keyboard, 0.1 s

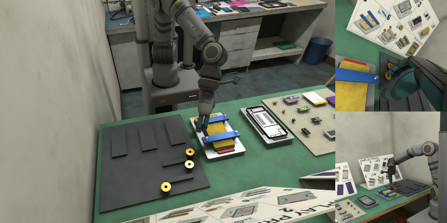R 102 447 437, 0 100 0, -38 0 -92, 32, tips 13 17 104, 18 62 105, 3 62 105. Base. Camera 1337, -2 66 75, 100 4 0

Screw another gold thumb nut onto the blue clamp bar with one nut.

> a7 s12 e4 z3 index 0 1 0 middle 0 1 0
